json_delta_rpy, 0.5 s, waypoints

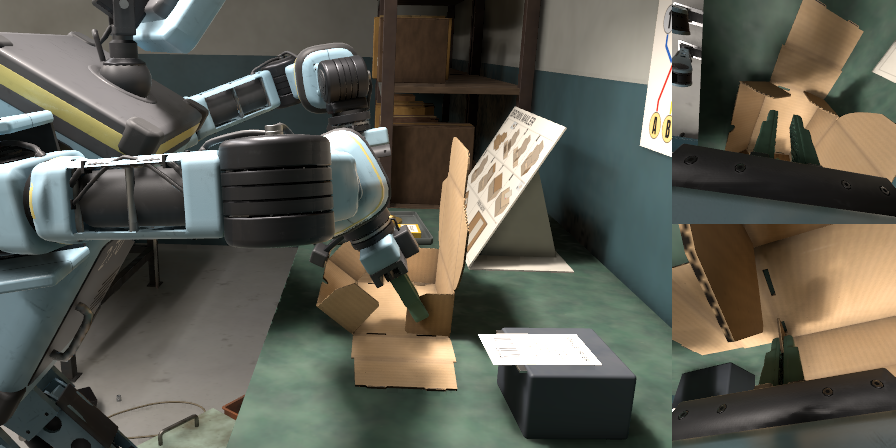R 544 -94 902, 52 -3 -85, 6 100 0, 2. L 476 126 999, 18 -11 -98, 98 9 17, 17. Base. Camera 422 -941 1253, 1 97 -26, 100 0 1

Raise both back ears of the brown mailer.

{"right": {"position": {"x": -1.4, "y": -0.3, "z": -4.6}, "rotation": {"roll": 0.0, "pitch": -1.0, "yaw": 0.0}, "grip": 0.00}, "left": {"position": {"x": -7.0, "y": 1.0, "z": -22.1}, "rotation": {"roll": 1.2, "pitch": 2.3, "yaw": -8.2}}, "base": {"forward": -0.1, "left": 0.0, "turn_left": 0.0}}
